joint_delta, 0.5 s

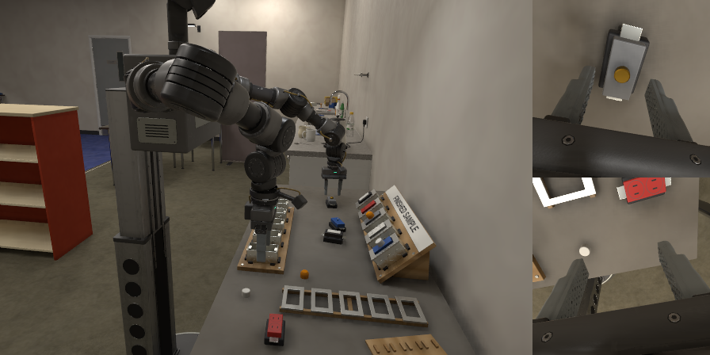R joints 102 56 -126 127 -65 -10 -24, 387 -364 207, 0 0 -100, 2 -100 0, 70. L joints 78 36 -128 47 -48 21 -151, 582 506 68, 0 0 -100, -99 -12 0, 51. Torso joints 929. Base. Camera 500 -1132 619, -14 95 -29, 99 15 2

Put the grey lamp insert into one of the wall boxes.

R500500500501500500501500 L459468489431525530495500 B500500500
